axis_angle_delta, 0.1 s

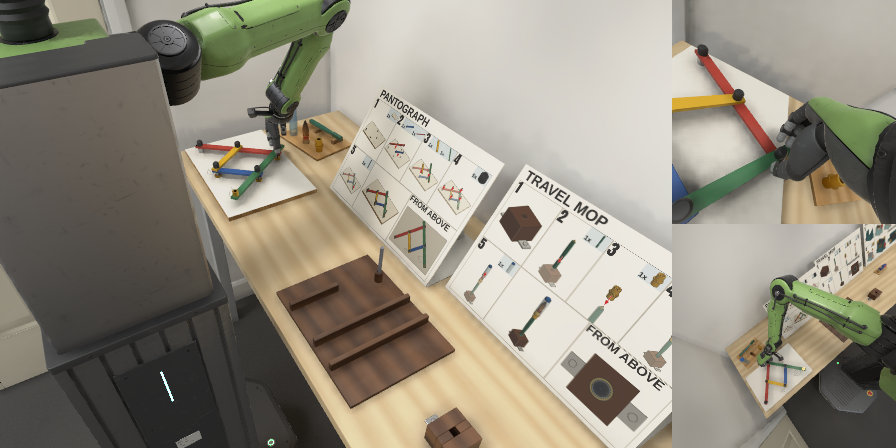R 415 -483 60, 0 0 -100, 97 -26 0, 30, tips 15 24 125, 24 69 125, 6 69 126, -10 40 66. Base. Camera -698 -16 755, 66 -40 -64, -52 -86 0

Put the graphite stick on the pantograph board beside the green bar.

position: 0.1 -0.1 1.7; gripper: 3.0; thumb: 0.0 0.0 0.0; index: 0.0 0.0 0.1; middle: 0.0 0.0 0.0; ring: 0.0 0.0 0.0
base: 0.0 0.0 0.0
